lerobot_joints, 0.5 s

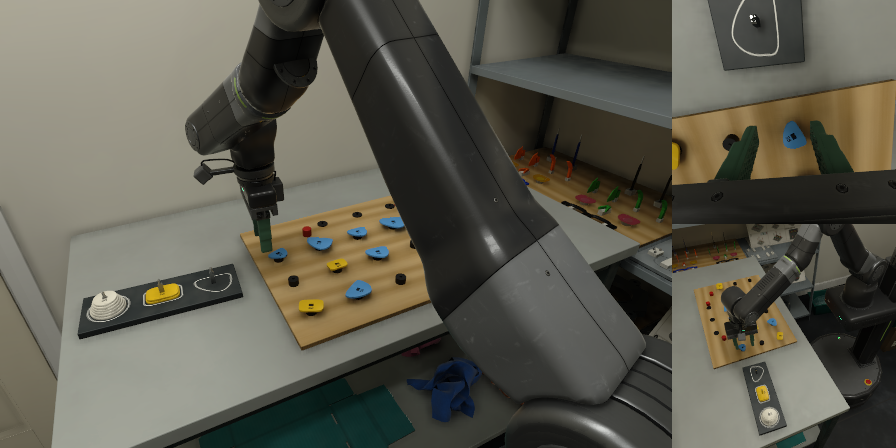R joints -19 54 66 0 60 -70, 657 133 77, 0 0 -100, 100 -2 0, 50. Torso joints 447. Base. Camera -32 250 519, 80 -31 -52, -37 -93 -2
{"j1.pos": -18.6, "j2.pos": 53.7, "j3.pos": 65.7, "j4.pos": 0.3, "j5.pos": 60.5, "j6.pos": -70.2, "grip.pos": 46, "t1.pos": 446.6, "forward.pos": 0.0, "left.pos": 0.0, "turn_left.pos": 0.0}

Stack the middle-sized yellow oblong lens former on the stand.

{"j1.pos": -6.8, "j2.pos": 53.4, "j3.pos": 66.8, "j4.pos": -0.2, "j5.pos": 59.7, "j6.pos": -80.8, "grip.pos": 46, "t1.pos": 446.6, "forward.pos": 0.0, "left.pos": 0.0, "turn_left.pos": 0.0}
